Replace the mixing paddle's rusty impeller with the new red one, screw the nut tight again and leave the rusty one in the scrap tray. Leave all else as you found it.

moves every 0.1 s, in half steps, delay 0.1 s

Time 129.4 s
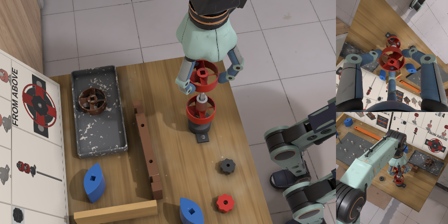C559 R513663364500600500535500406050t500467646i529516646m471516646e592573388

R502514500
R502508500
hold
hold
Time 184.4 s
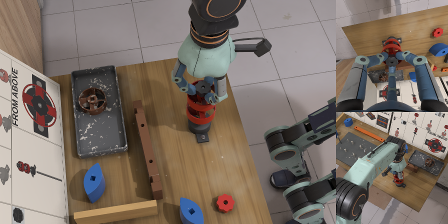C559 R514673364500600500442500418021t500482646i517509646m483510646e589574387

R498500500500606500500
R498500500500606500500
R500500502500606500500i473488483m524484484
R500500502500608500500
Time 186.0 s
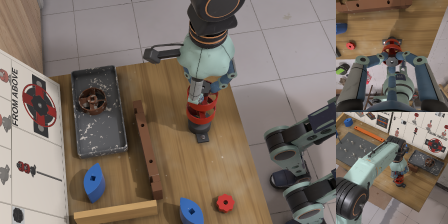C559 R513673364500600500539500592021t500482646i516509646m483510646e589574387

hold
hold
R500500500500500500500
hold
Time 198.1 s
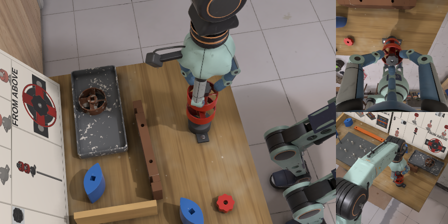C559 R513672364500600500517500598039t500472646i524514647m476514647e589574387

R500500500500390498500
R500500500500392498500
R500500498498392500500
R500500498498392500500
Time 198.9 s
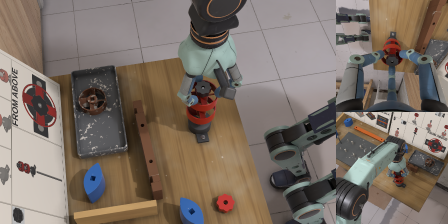C559 R513672364500600500401500512039t500472646i524514647m476514647e589574387

R500500500500426500500
R500500502500446500500
R500500500500464500500
R500500500500482500500
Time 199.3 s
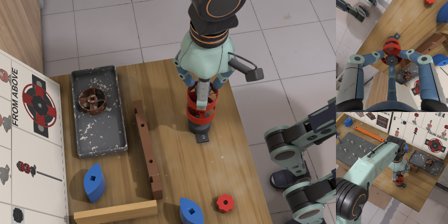C559 R513672364500600500410500457039t500472646i524514647m476514647e589574387

hold
hold
Rt500503500i497498500m503498500
Rt500504500i496498500m505498500
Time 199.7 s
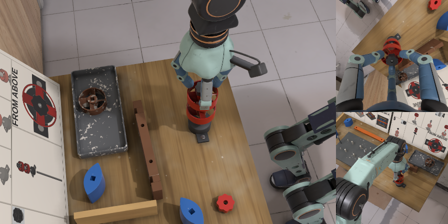C559 R513672364500600500414500450039t500472646i524514647m476514647e589574387

Rt500504500i496498500m505498500
Rt500504500i495497500m505498500
Rt500504500i496497500m504497500
Rt500504501i495497500m504497500
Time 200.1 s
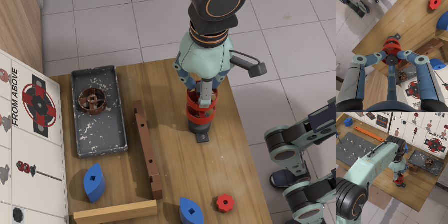C559 R513672364500600500413500450028t500477646i519511647m481511647e589574387

Rt500504501i500500499m500499500
Rt500509496i486492493m514492493
Rt500522487i470483479m530483479
Rt500532477i459477464m540477463
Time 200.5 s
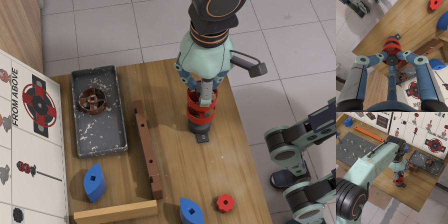C559 R513672364500600500413500450023t500480647i517509646m483510647e589574387

Rt500532478i460478464m540477463
hold
hold
R500498500500508500500
R500498500500518500500
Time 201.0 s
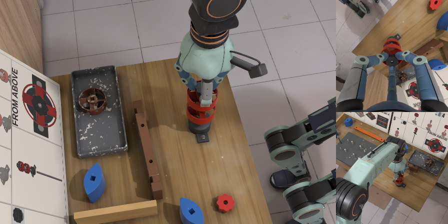C559 R514673364500600500413500451021t500482645i516508646m484510646e589574387

R500498500500522500500
R500498500500522500500i459481465m539475464
R500498500500524498500
R500498500500524498500
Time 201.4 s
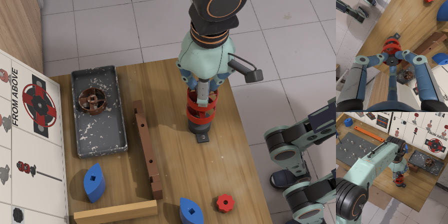C559 R513673364500600500406500465020t500482645i517507646m485511646e589574388

R500498500502524500500
R500498500502522500500i458483465m537474464
R500498500500524500500
R500498500500524500500
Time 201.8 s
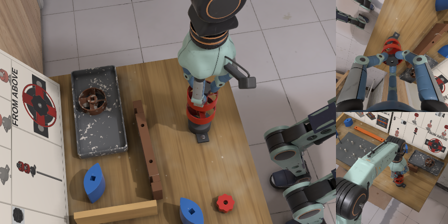C559 R513673364500600500402500482020t500482645i517507646m485511646e589574387

R500498500500518500500
R500498500500512500500
R500498500500508500500i458484464m537473463
R500498500500508500500
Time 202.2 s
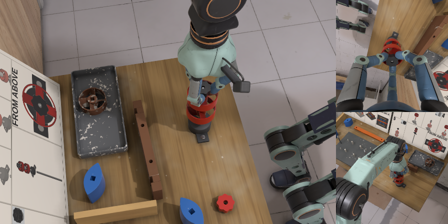C559 R513673364500600500400500494020t500482645i517507646m485511646e589574387

R500498500500508500500
R500498502500508500500
R500498502500508500500
R500498502500508498500
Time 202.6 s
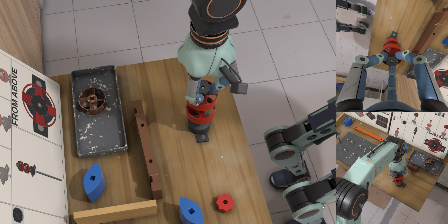C559 R513673364500600500400500500020t500482645i517508646m484510646e589574387

R500498502500508498500i458484465m538474464
R500498500500508500500
R500498500500508500500
R500498502500508500500
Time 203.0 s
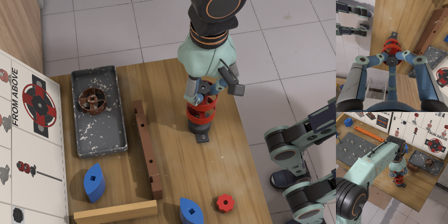C559 R513673364500600500400500505020t500482645i516508646m484510646e589574387

R500498502500510500500
R500498502500510500500
R500498502500508500500i457485465
R500498500500508500500
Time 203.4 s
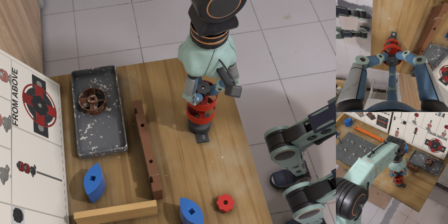C559 R513673364500600500401500511020t500482645i517508646m484510646e589574387

R500498500500508500500
R500498502500508500500
R500498502500508498500
R500498502500508498500
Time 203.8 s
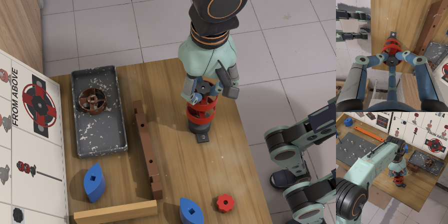C559 R513673363500600500401500517021t500482645i516509646m484510646e589574387

R500498502500508500500
R500498502500510500500
R500498502500510500500
R500498502500508500500
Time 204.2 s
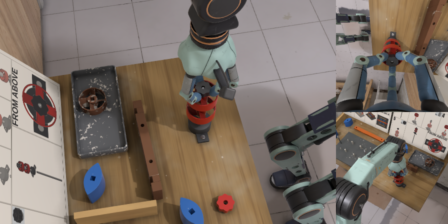C559 R513673363500600500403500523021t500482645i516509646m484510646e589574387

R500498502500508500500
R500498502500508500500
R500498502500508500500
R500498502500508498500
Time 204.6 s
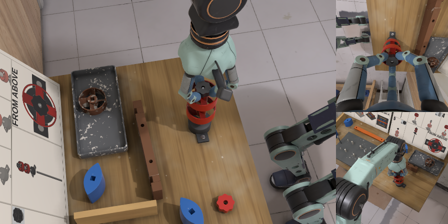C559 R513673363500600500404500528021t500482645i516509646m484510646e589574387

R500498502500510498500t500530480i457486465m538473463
R500498502500510500500
R500498502500508500500
R500498502500508500500
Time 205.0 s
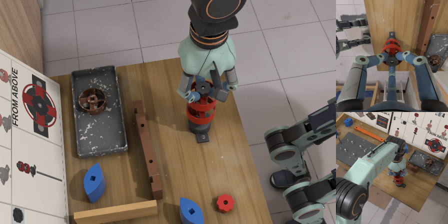C559 R513673363500600500406500534021t500482645i516509646m483510646e589574387

R500498502500508500500
R500498502500508500500
R500498502500510500500
R500500500500498500500
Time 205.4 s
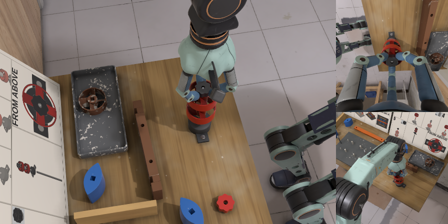C559 R513673363500600500408500539021t500482645i515509646m483510646e589574387

hold
hold
hold
Ri459484466m540475463
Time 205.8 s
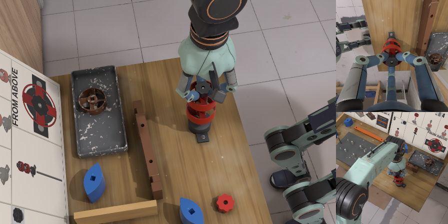C559 R513673363500600500407500537021t500482645i514510646m482509646e589574387

hold
R500500502500504500500
R500500502500508500500
R500500502500508500500
R502500502500508500500t500529480i460483466m541476462
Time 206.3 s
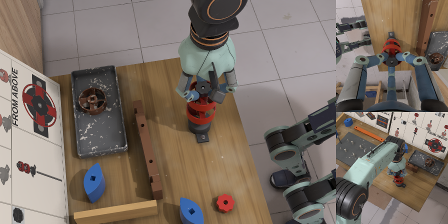C559 R513673363500600501408499539021t500482645i514510646m482509646e589574387

R502500502500508500500
R500500502498508498500
R500500502498508498500
R500500502500508500500
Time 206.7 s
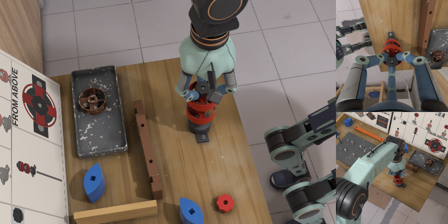C559 R513673363500600500410500544021t500483645i515510646m483510646e589574387

R502500502500508500500
R500500502500508500500
R500500502500508500500
R500500502500508500500
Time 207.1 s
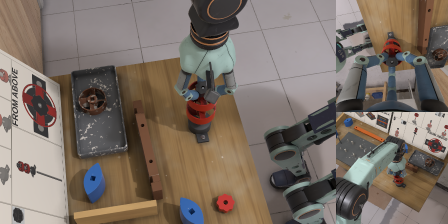C559 R513673363500600500412499548021t500482645i515510646m483510646e589574387

R500498502500508498500
R500498500500508498500
R500498502500508500500
R500498502498510500500
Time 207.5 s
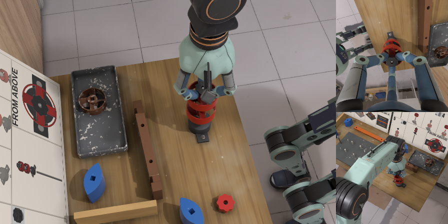C559 R513673363500600501415500553021t500482645i515510646m483510646e589574387

R500500502498510500500
R500500502500508500500
R500500500500508500500
hold
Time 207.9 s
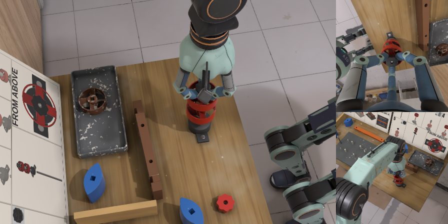C559 R513673363500600500418499557021t500482645i515510646m483510646e589574387

R500498502500504500500
Rt499528481i460484467m541476462
hold
hold
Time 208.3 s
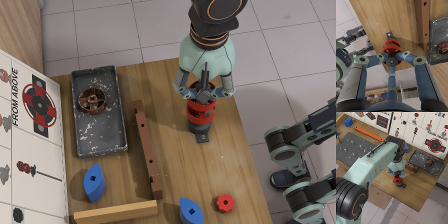C559 R513673363499600501420499559021t500482645i515509646m483510646e589574387

R500500502498508498500
R500500502500514498500
R500500502500514500500
R502500502500514500500
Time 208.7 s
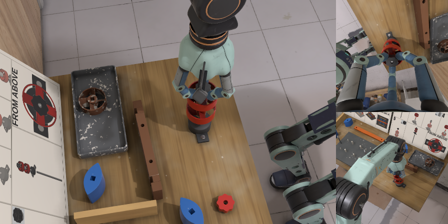C559 R513673363500600501423500564020t500482645i516509646m483511646e589574387

R502500502500516500500
R500500502500516500500
R500500502500514500500
R500500502498514500500
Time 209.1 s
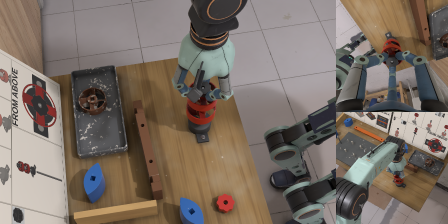C559 R513673363500600501430499572020t500482645i516508646m484511646e589574387

R500500502498516500500t499528482i458486467m540474460
R500500502500516498500
R500500502500516498500m539475461
R502500502500516500500
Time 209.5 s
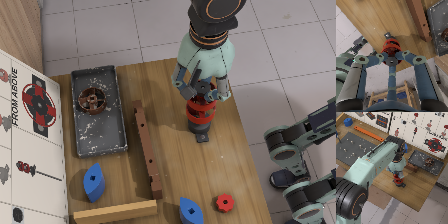C559 R513673363500600500438500579020t500482645i516509646m484511646e589574387

R502500502500514500500
R502500502500514500500
R502500502500516500500
R502500502500516500500
